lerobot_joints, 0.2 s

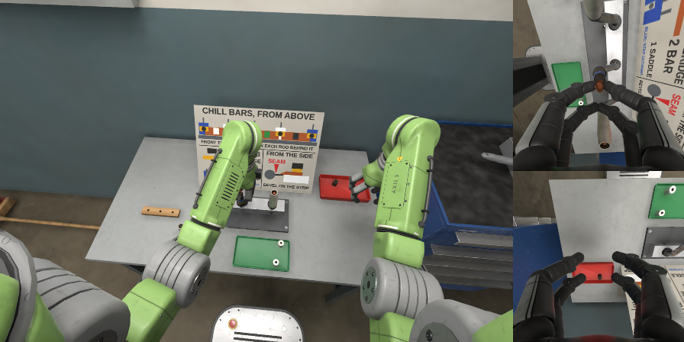R joints 13 -24 92 43 124 143 21, 473 -287 1024, 0 0 -100, -1 100 0, 40, tips 18 -28 147, 18 28 147, -18 28 146, -18 -28 146. L joints -18 -16 71 55 122 145 -46, 473 73 982, -1 1 -100, 99 -11 -1, 9, tips 19 14 146, 18 -11 146, -18 -6 145, -18 5 145. Torso joints 800. Base. Head 5 55. Camera 105 6 1636, 57 5 -82, 9 -100 0
{"right_j1.pos": 13.0, "right_j2.pos": -23.8, "right_j3.pos": 91.8, "right_j4.pos": 42.6, "right_j5.pos": 124.2, "right_j6.pos": 142.6, "right_j7.pos": 20.6, "right_grip.pos": 32, "right_thumb_x.pos": 18.4, "right_thumb_y.pos": -28.2, "right_thumb_z.pos": 146.7, "right_index_x.pos": 18.4, "right_index_y.pos": 27.9, "right_index_z.pos": 146.6, "right_middle_x.pos": -18.4, "right_middle_y.pos": 27.7, "right_middle_z.pos": 146.3, "right_ring_x.pos": -18.4, "right_ring_y.pos": -28.4, "right_ring_z.pos": 146.2, "left_j1.pos": -17.8, "left_j2.pos": -15.5, "left_j3.pos": 71.0, "left_j4.pos": 55.4, "left_j5.pos": 122.2, "left_j6.pos": 144.6, "left_j7.pos": -46.4, "left_grip.pos": 7, "left_thumb_x.pos": 18.9, "left_thumb_y.pos": 13.8, "left_thumb_z.pos": 145.6, "left_index_x.pos": 18.4, "left_index_y.pos": -11.0, "left_index_z.pos": 146.1, "left_middle_x.pos": -18.4, "left_middle_y.pos": -5.7, "left_middle_z.pos": 145.2, "left_ring_x.pos": -18.4, "left_ring_y.pos": 5.3, "left_ring_z.pos": 145.2, "t1.pos": 800.4, "forward.pos": 0.0, "left.pos": 0.0, "turn_left.pos": 0.0, "pan.pos": 4.9, "tilt.pos": 54.9}

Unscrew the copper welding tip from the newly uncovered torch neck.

{"right_j1.pos": 13.0, "right_j2.pos": -23.8, "right_j3.pos": 91.8, "right_j4.pos": 42.5, "right_j5.pos": 124.2, "right_j6.pos": 142.6, "right_j7.pos": 20.5, "right_grip.pos": 32, "right_thumb_x.pos": 18.4, "right_thumb_y.pos": -28.3, "right_thumb_z.pos": 146.7, "right_index_x.pos": 18.4, "right_index_y.pos": 28.0, "right_index_z.pos": 146.5, "right_middle_x.pos": -18.4, "right_middle_y.pos": 27.8, "right_middle_z.pos": 146.2, "right_ring_x.pos": -18.4, "right_ring_y.pos": -28.5, "right_ring_z.pos": 146.2, "left_j1.pos": -18.0, "left_j2.pos": -13.8, "left_j3.pos": 68.8, "left_j4.pos": 56.7, "left_j5.pos": 121.1, "left_j6.pos": 145.9, "left_j7.pos": -37.8, "left_grip.pos": 0, "left_thumb_x.pos": 18.8, "left_thumb_y.pos": 5.0, "left_thumb_z.pos": 142.0, "left_index_x.pos": 18.4, "left_index_y.pos": 5.1, "left_index_z.pos": 138.7, "left_middle_x.pos": -18.4, "left_middle_y.pos": 8.0, "left_middle_z.pos": 138.5, "left_ring_x.pos": -18.4, "left_ring_y.pos": -8.6, "left_ring_z.pos": 138.3, "t1.pos": 800.5, "forward.pos": 0.1, "left.pos": 0.0, "turn_left.pos": 0.0, "pan.pos": 5.0, "tilt.pos": 54.9}
